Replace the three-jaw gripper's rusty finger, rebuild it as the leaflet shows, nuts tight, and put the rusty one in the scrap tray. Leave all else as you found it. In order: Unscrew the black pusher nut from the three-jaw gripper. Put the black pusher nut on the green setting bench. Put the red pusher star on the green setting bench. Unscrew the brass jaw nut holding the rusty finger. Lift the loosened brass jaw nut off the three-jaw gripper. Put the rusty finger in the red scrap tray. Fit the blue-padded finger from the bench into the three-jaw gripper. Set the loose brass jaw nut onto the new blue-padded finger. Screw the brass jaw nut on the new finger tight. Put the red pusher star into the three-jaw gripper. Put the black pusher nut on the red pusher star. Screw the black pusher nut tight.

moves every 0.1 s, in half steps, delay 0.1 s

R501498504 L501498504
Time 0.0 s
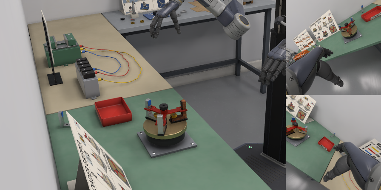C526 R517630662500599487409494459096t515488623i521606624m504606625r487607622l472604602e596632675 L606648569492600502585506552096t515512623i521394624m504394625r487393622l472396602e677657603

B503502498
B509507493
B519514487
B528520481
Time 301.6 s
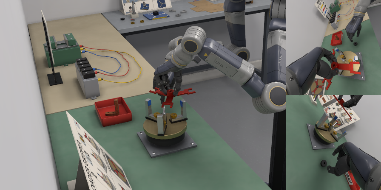C526 R510685613484598489456483412027t515518624i515576625m506544574r490541566l479539560e595663668 L512649558500600499574499432021t515473624i524438625m506436625r490457556l478458551e587643519

L481536535e494510516
L491542519
L498542507
L501532502
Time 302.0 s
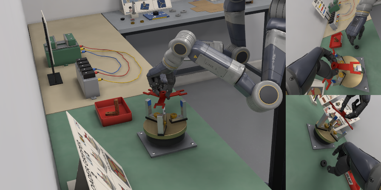C526 R510685613484598489456483412027t515518624i515576625m506544574r490541566l479539560e596663668 L506656567500600500574499432021t515473624i524438625m506436625r490457556l478458551e585644523

L502516501
hold
hold
hold
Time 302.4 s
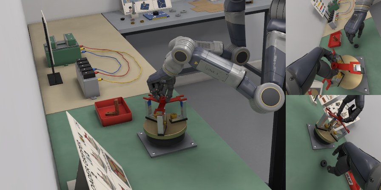C526 R510685613484598489456483412027t515518624i515576625m506544574r490541566l479539560e596663668 L506661567500600500574500432021t515473624i524438625m506436625r490457556l478458551e587646524

L502500501501498502500
L502502501499496502500
L502504501498496501500
L503506503
L502508501
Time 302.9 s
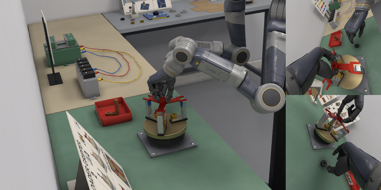C526 R510685613484598489456483412027t515518624i515576625m506544574r490541566l479539560e595663668 L506661567499600499575500434021t515473624i524438625m506436625r490457556l478458551e588647525

L502510501
L502510501
L502508501
L502508501
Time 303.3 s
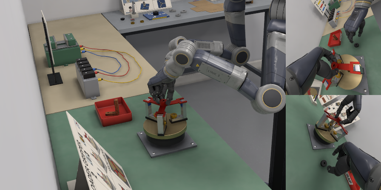C526 R510685613484598489456483412027t515518624i515576625m506544574r490541566l479539560e595663668 L506664567499600499575500434021t515473624i524438625m506436625r490457556l478458551e589648526

L502510501
L502510501
L502508499
L502508499
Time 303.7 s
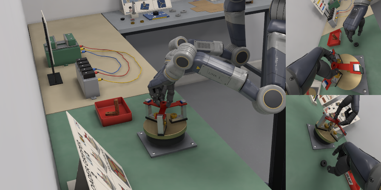C526 R510685613484598489456483412027t515518624i515576625m506544574r490541566l479539560e595663668 L507666567499600499575500434021t515473624i524438625m506436625r490457556l478458551e590649526

L502508501
L502508501
L501508502
L501508502
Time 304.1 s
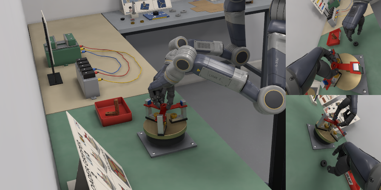C526 R510685613484598489456483412027t515518624i515576625m506544574r490541566l479539560e595663668 L507668567500600499575500434021t515473624i524438625m506436625r490457556l478458551e591650527

L502508501
L502510501
L502510501
L502508501
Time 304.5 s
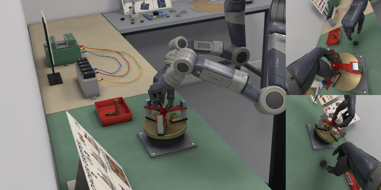C526 R510685613484598489456483412027t515518624i515576625m506544574r490541566l479539560e595663668 L506671567499600499575500434021t515473624i524438625m506436625r490457556l478458551e592650528

L502508501
L502506501
hold
Lt502489498m499506498
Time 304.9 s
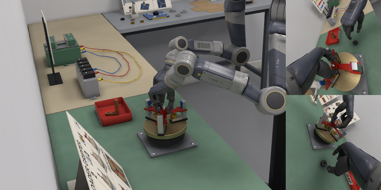C526 R510685613484598489456483412027t515518624i515576625m506544574r490541566l479539560e595663668 L506672567499600499575500434021t515473624i524438625m506437625r490457556l478458551e593651529

hold
L502498501
hold
hold
